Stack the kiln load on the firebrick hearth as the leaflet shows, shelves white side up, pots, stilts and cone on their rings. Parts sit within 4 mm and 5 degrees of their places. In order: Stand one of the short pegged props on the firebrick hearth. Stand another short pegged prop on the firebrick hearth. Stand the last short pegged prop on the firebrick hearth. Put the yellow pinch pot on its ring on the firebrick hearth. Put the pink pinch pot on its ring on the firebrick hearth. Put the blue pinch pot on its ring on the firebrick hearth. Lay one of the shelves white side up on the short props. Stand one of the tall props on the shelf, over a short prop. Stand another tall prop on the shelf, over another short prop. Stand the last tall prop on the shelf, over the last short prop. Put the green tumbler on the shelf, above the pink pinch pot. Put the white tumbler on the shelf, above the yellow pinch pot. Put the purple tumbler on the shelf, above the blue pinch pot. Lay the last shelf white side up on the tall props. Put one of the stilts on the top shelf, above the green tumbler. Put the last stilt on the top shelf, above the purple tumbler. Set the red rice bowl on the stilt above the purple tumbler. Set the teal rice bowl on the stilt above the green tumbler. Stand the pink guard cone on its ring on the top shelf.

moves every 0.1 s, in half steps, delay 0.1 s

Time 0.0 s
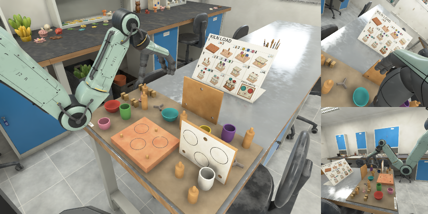C536 R497595436500600500577500564115t519487648i527625649m505626650r484626645e430602381

hold
B495500500
B483500500
B470500500
B462500500
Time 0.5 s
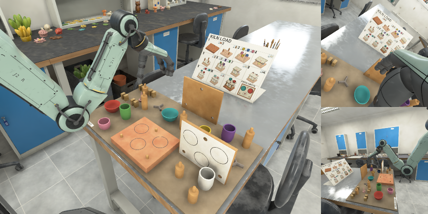C536 R492596433499600500577501564115t519487648i527625649m505626650r484626645e424602376

B461500500
B468500500
B482500500
hold
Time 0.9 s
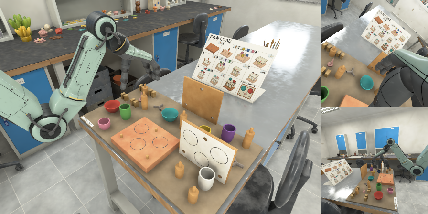C536 R480594423500600500577499564115t519487648i527625649m505626650r484626645e415602368

hold
hold
hold
hold
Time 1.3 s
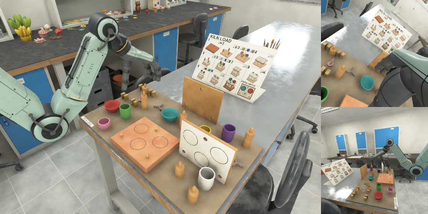C536 R482596424500600500577500564115t519487648i527625649m505626650r484626645e414602368

hold
hold
hold
hold
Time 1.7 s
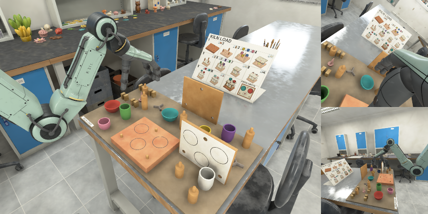C536 R481595424500600500577500564115t519487648i527625649m505626650r484626645e414602368

hold
hold
Ri501500500m501500500r500488501
Ri502500500m502500500r500451492
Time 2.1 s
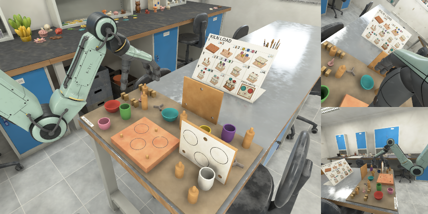C536 R481595423500600500577500564115t519487648i527625649m505626650r484624646e414602368

Ri503500500m502500500r502429465
Rm502500500r503439437
Rr503470444
hold
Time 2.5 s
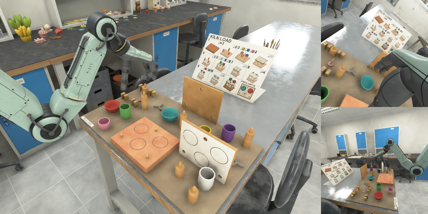C536 R481595423500600500577500564115t519487647i530625649m508626650r486550598e414602368

Rr500500491
Ri500499500
R509492502t500504501i500494501m500496500
R520480505t500507501i500491501m500493500
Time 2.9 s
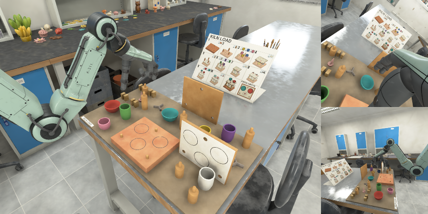C536 R481595424500600500577500564115t519487647i530624649m508626650r486548580e414602368

R545470510502498499500t500510501i500489500m500490500
R572466517504496499500t500510500i500489500m500489500
R590462517504496499500t500511500i500489500m500489500
R598462515506496498500t500511500i501490500m500489500
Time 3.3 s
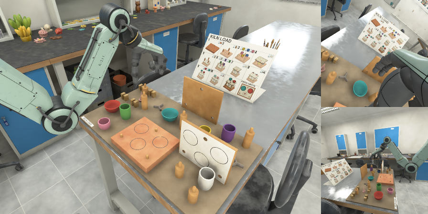C536 R496587427500600502575499566091t520501649i530608650m508612650r487548580e428594373

R601466510507498496500t500511500i500489500m500489500
R604468505507500496500t500511500i500489500m500489500
R597474484507504496500t500511500i500489500m500489500
R591486455508510493500t500510500i500489500m500489500
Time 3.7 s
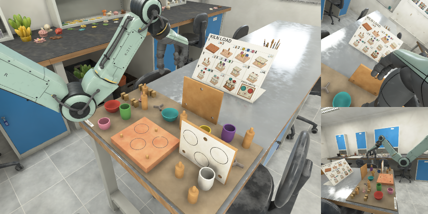C536 R519580427501600506575495566064t520514649i530595650m508598650r487548580e442584373

R563500423508516491500t500510500i500495500m500489500
R525508401506520492500t500509500i500495500m500495500
R495508391504520493500t500502500i500497500m500495500
R481502391501516496500t500503500
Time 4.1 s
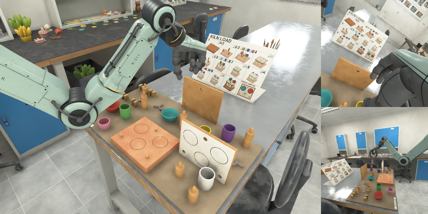C536 R527581407508599510583488555045t520524649i531587650m508589650r487548580e441588363

R480492395498512501500i500498500r500500499
R482482397497510503500t500510499i500495499m500495499r500500497
R484474396493508504500t500502500i501500500m500499500r500500499
R484470396492504507500i500501500r500500501
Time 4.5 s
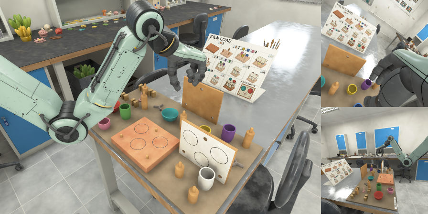C536 R523577384508599508587489548035t520530648i531583650m508584649r487548578e440590353

R485492400492500509500
R489528405492500509500r500500501
R493566425492500509500
R496590449493498506500
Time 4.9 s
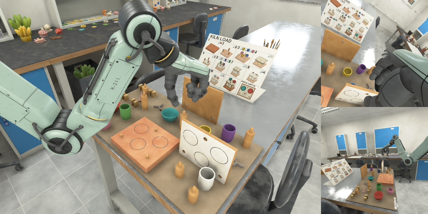C536 R520583364503600503587496548040t520527649i531586650m508585650r487548580e439592344

R497604470495498504500
R498606480
R498606486498500501500
R499606490498500501500
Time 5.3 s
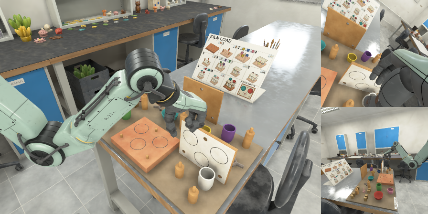C536 R519606358500600501587499549040t520527649i531586650m508585650r487548580e426599342

R500602494
R499592498
R499576498
R500558500
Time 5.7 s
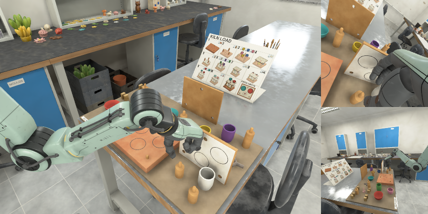C536 R519626357500600500587500549040t520527649i531586650m508585650r487548580e417604342

R500536500
hold
hold
hold
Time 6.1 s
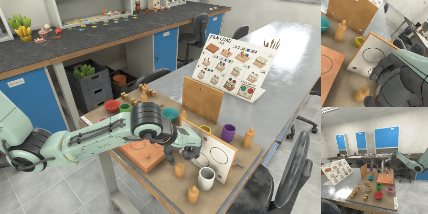C536 R519631357500600500587500549040t520527649i531586650m508585650r487548580e415604342

R500502500
R500512500
R501524502
R501534502
R501540502
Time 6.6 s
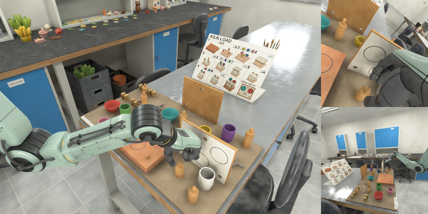C536 R520635357500600500587500549040t520527649i531586650m508585650r487548580e414605342

R501544502500498500500
R501542502t500502500i500498500m500498500
R500534500500500500500t500505500i500495500m500495500
R500526500t500505500
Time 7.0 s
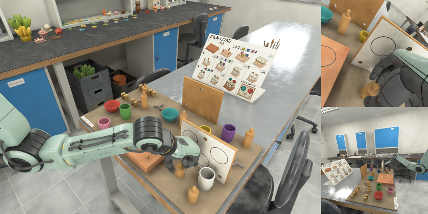C536 R520644358500600500587500550038t520528649i531585650m508585650r487548580e412605342

R500514500t500505500i500495500m500495500
Rt500504500i500495500m500495500
Rt500504500i500495500m500495500
Rt500499500i500495500m501500500
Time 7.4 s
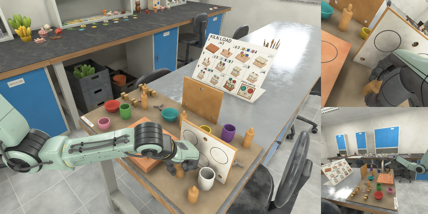C536 R520647358500600500587500550027t520533649i531579650m508579650r487548580e412605342

Rt500502499i500499499m500499499
Rt500507498i500498499m500497498r500500498
R500500500t501511498i499498499m500495499r500500496
Rt501508498m500497499
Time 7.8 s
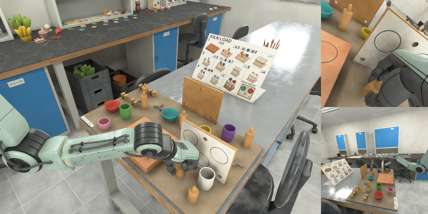C536 R520647358500600500587500550026t520533649i531577650m508578650r487548580e412605342

R500496500r500500496
R502484499r500500497
R501470502t500506499m500496499r500500497
R484454511r500501497
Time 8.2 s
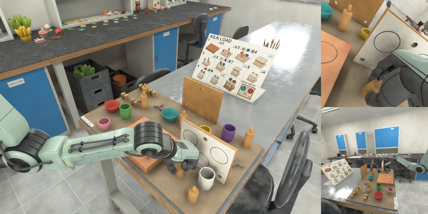C536 R520645358500600500587500550025t520534648i530578650m508578650r487548575e412605342

R465444523499500502500t500507499i500496499r500501497
R449442532498498501500t500508498m500495498r500501497
R436446538t501509498i500495499r500501497
R425460536r500501497
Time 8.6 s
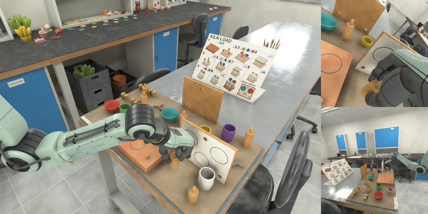C536 R511632363500600499586500550025t520534649i531578650m508578650r487550571e406607344

R418478532500500500500t501510498m500494498r500501498
R420500526r500501498
R431516522502500501500
R456524515503500503500
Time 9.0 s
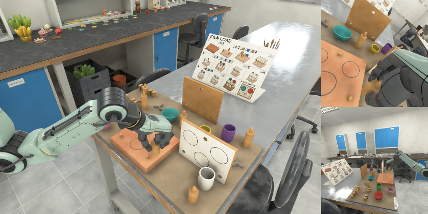C536 R494629369501600499586499550024t520534649i531577650m509578650r486551568e391610345

R481526506
R496518501
R500506500
hold
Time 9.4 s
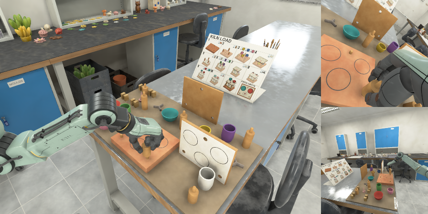C536 R490634371500600500586500550024t520534649i531577650m509578650r486551567e388610345

hold
hold
R502508499
R504514499
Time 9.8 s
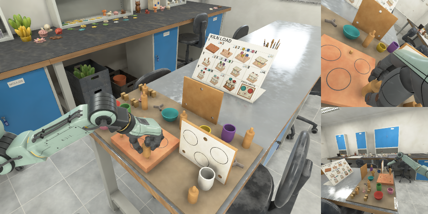C536 R490633371500600500586500550024t520534649i531577650m509578650r486551567e388610345

R502516499
R500516500
R498518501
R498516501
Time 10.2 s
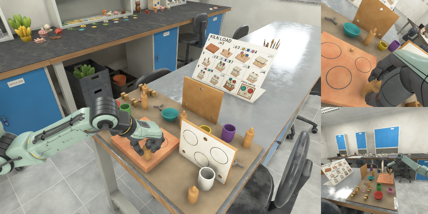C536 R491637371500600500586500550024t520534649i531577650m509578650r486551567e387610344

R500508500
hold
hold
R499500498t501505499i499498499m500497499
Rt500501500i500499500m500499500
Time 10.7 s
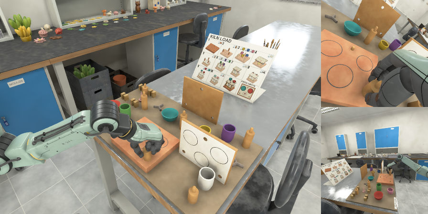C536 R491639371500600500586500550024t520534649i531577650m509578650r486551567e386610344

Rt500499500i500501500m500501500
hold
Rt500499500i500501500m500501500
Rt500499500i500502500m500502500
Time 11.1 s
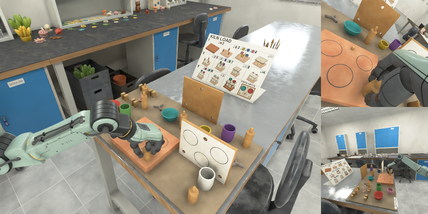C536 R490639371500600500586500550028t520532649i531579650m509579650r486551567e386610344

Rt500495500i500506500m500506500r500500501
Rt500494500i500506500m500506500r500498506
Rt500496500
Rr500499506
Rr500499507
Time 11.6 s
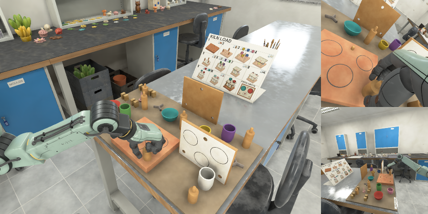C536 R490639371500600500586500550039t520527649i531585650m509585650r487549572e386610344

Rr500499506
hold
Rr500500502
hold
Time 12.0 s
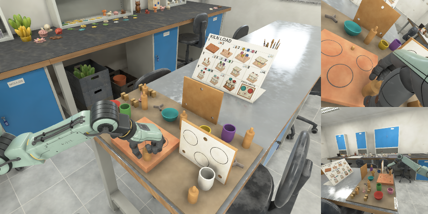C536 R490639371500600500586500550039t520527649i531585650m509585650r487548579e386610344

hold
R501482502
R501460502500502500500i499501500
R499434498498504501500
R502418491498508501500
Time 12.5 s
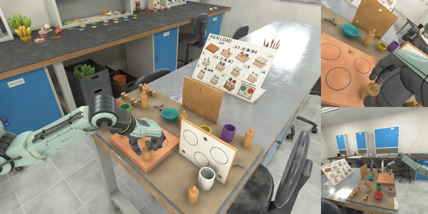C536 R490633371500600500587500549040t520527649i531585650m509586650r487548580e387610345

R516428470499518502500
R532450447497528503500
R551472439494534502500
R566488439496536499500
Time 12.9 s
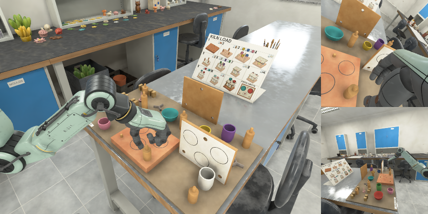C536 R497619361499600498595502531040t520527649i530586650m509586650r487548580e399609345

R577496442497536497500
R582500447498536494500
R575508451498536494500
R565516452499536496500
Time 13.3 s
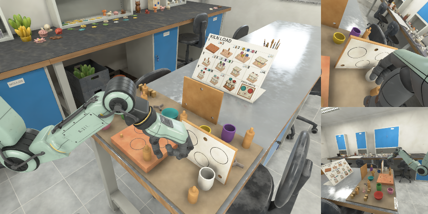C536 R512619350500600497600500507040t520527649i530586650m509586650r487548580e408607344

R555524453501536498500
R549528454501536498500
R544530458501534498500
R537534462502530499500
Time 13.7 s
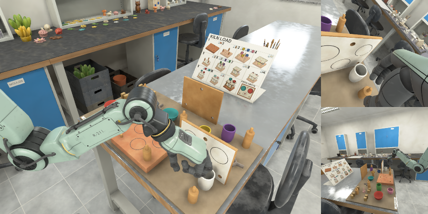C536 R524624340500600499598500480040t520527649i530586650m509586650r487548580e415604343

R526532474502522499500
R514530485499514498500
R507518494499508498500
hold
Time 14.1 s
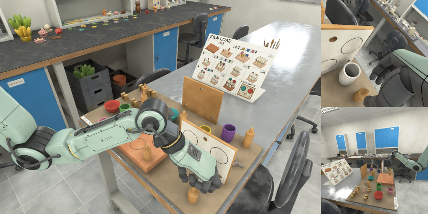C536 R529631334499600500594501466040t520527649i530586650m509586650r487548580e418603343

hold
hold
R500512500
R500526500
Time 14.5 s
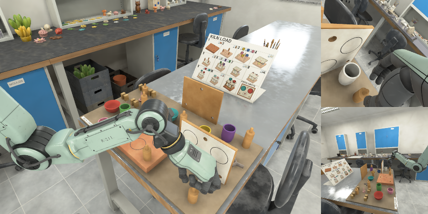C536 R529631334500600500594500465040t520527649i530586650m509586650r487548580e418603343

R498536501
R498540501
R500544500499500498500
R502542501t499502500i500498500m500498500
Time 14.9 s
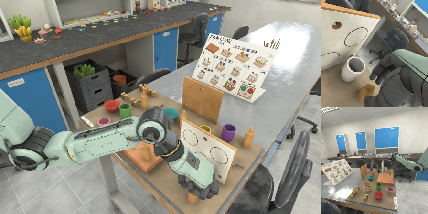C536 R529639335500600500594500465040t520527649i530586650m509586650r487548580e416604343

R501534502t499506500i500494500m500494500
R498526501
R498514499t500505500i500494500m500494500
Rt500505500i500494500m500494500
